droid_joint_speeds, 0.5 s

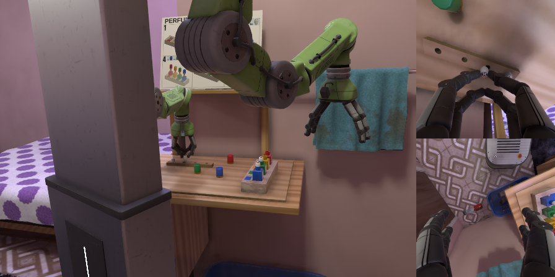R joints 6 -25 74 65 120 147 24, 459 -234 238, 2 0 -100, -1 100 0, 126, tips 18 -74 147, 18 74 147, -18 74 147, -18 -74 147. L joints 25 8 15 69 147 93 82, 518 427 61, 19 18 -97, -70 72 0, 10, tips 18 10 147, 18 -16 147, -18 -7 144, -18 4 143. Torso joints 829. Base. Camera -461 -593 472, 72 65 -24, 66 -75 -4

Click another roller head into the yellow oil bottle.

[0.00, 0.00, 0.00, 0.00, 0.00, 0.00, 0.00, 0.00, 0.000, 0.000, 0.000, 0.000, 0.000, 0.000, 0.000, 0.000, 0.000, 0.000, 0.000, 0.000, -0.49, -0.11, 0.13, 0.17, -0.24, 0.32, 0.27, 1.00, 0.000, 0.000, 0.000, 0.000, 0.000, 0.000, 0.000, 0.000, 0.000, 0.000, 0.000, 0.000, 0.000, 0.000, 0.000, 0.000]
